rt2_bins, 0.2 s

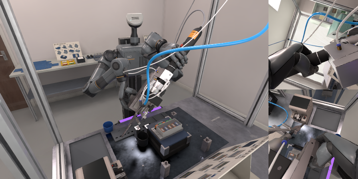R 554 -159 274, 30 69 -66, 12 -71 -69, 61, tips 16 11 124, 27 88 125, 6 88 125, -14 43 57. L 643 36 487, 56 47 -68, -83 26 -50, 7, tips 18 -28 122, 24 -54 125, 6 -47 121, -13 -48 120. Base. Camera 1160 -344 692, -85 25 -47, 30 95 -3

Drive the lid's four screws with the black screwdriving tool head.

0 128 133 130 140 131 129 132 128 128 128 128 128 128 128 128 128 128 128 128 131 123 138 139 130 128 255 128 128 128 128 128 128 128 128 128 128 128 128 128 128 128
